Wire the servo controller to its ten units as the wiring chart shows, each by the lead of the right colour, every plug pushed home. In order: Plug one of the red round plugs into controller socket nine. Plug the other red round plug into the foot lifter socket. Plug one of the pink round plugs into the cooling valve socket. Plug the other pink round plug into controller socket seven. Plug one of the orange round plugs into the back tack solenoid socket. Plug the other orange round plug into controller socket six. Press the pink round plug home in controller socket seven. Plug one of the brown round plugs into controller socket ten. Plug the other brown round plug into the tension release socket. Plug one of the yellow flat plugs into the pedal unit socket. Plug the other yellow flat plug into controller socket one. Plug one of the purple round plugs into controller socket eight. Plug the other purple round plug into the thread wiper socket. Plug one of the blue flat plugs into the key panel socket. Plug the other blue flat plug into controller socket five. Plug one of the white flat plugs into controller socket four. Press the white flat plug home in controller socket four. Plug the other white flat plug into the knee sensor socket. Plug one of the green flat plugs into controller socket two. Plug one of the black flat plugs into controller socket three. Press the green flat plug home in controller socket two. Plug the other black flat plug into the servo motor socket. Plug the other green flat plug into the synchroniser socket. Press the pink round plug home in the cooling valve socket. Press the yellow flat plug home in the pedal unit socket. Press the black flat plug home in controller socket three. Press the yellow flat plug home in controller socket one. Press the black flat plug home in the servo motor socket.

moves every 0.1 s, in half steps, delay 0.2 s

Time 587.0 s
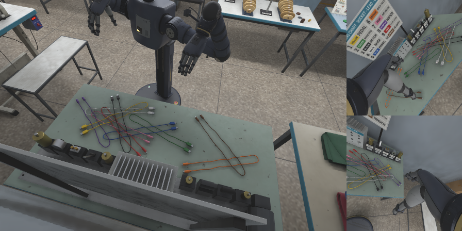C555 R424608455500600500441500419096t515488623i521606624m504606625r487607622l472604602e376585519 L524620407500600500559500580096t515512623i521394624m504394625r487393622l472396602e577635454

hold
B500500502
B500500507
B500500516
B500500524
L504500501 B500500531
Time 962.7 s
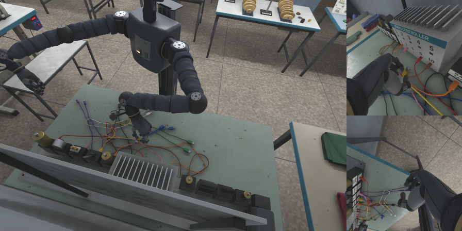C555 R331676407584534458470594515011t518529607i518565608m506543574r490541566l478540559e355634481 L469690344486597478417500556005t520468607i518441608m507455563r489457556l478458551e532631360

hold
hold
hold
hold
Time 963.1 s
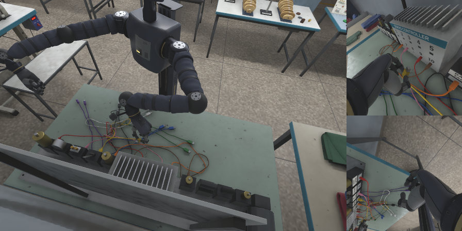C555 R331676407584534458470594515011t518529607i518565608m506543574r490541566l478540559e355634481 L469690344486597478417500556005t520468607i518441608m507455563r489457556l478458551e532631360

hold
L500500500503500503500
L500500500504498507500
L500498500507498513500
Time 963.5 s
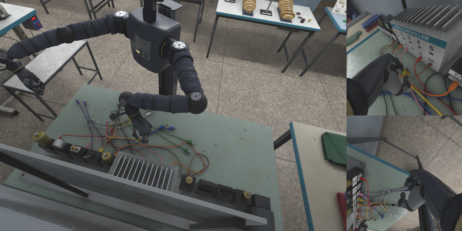C555 R331676407584534458470594515011t518529607i518565608m506543574r490541566l478540559e355634481 L469690344485597479417499556005t520468607i518441608m507455563r489457556l478458551e532631360

L500498500508498517500
L500500500511496520500
L499500499513496524500
L497500500514496526500
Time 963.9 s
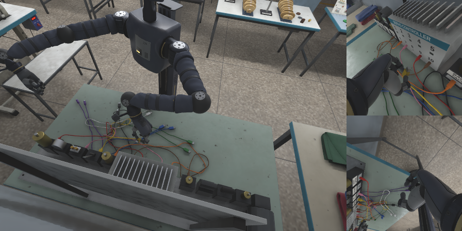C555 R331676407584534458470594515011t518529607i518565608m506543574r490541566l478540559e355634481 L468690344475595484417487553005t519468607i518441608m507455563r489457556l478458551e537632361

L499500501514496526500e538494513
L500502500514496526500
L500500500514496526500
L500500500514496526500
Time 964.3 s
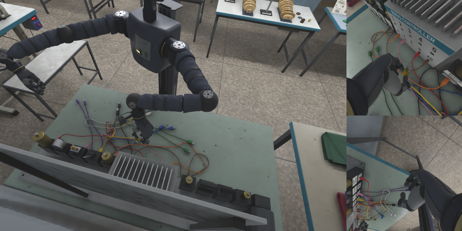C555 R331676407584534458470594515011t518529607i518565608m506543574r490541566l478540559e355634481 L467690344458590492419466548005t519468607i518441609m507455563r489457556l478458551e546631364

L499500499513496524500
L499500499513496524500
L500500500514494526500
L501500501514494526500
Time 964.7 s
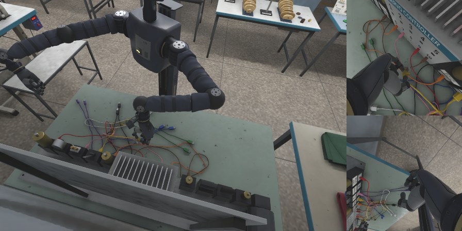C555 R331676407584534458470594515011t518529607i518565608m506543574r490541566l478540559e355634481 L466690345442581499426448542005t518468607i518441609m507455563r489457556l478458551e553632367

L501500501514496526500
L501500501513496524500
L501500499513496524500
L500500500514496526500
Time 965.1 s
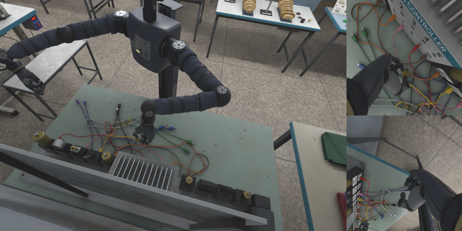C555 R331676407584534458470594515011t518529607i518565608m506543574r490541566l478540559e355634481 L466690345428569504436431533005t517467607i519441609m507455563r489457556l478458551e561632372

L501500501514496526500
L503500500514496526500
L503500500513496524500
L503500500510496521500
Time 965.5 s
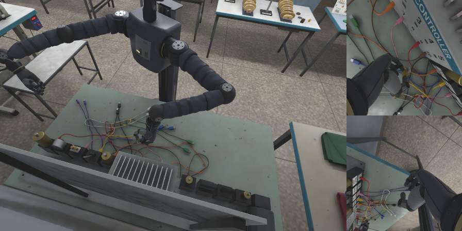C555 R331676407584534458470594515011t518529607i518565608m506543574r490541566l478540559e355634481 L465689345416554508449417523005t517467607i519440609m507455563r489457556l478458551e566632376

L501500501508496517500
L501500501507498513500
L500500500504498510500
hold
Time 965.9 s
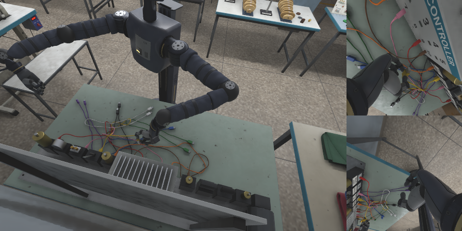C555 R331676407584534458470594515011t518529607i518565608m506543574r490541566l478540559e355634481 L465689345410542509460410516005t517467607i519440609m507455563r489457556l478458551e570632379

hold
hold
L503498500
L508498500
L511496500
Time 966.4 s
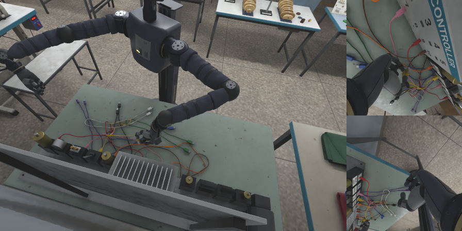C555 R331676407584534458470594515011t518529607i518565608m506543574r490541566l478540559e355634481 L465689345409540508462409515005t517467607i519440609m507455563r489457556l478458551e570632379

L511494500501500501500
L510494499
L511494497
L511494497
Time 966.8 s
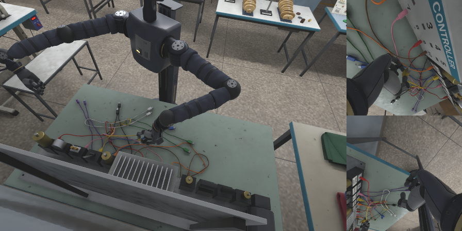C555 R331676407584534458470594515011t518529607i518565608m506543574r490541566l478540559e355634481 L468688345408539509462409515005t517467607i519440609m507455563r489457556l478458551e572631381

L511494500
L511496500
L513496499
L511496497
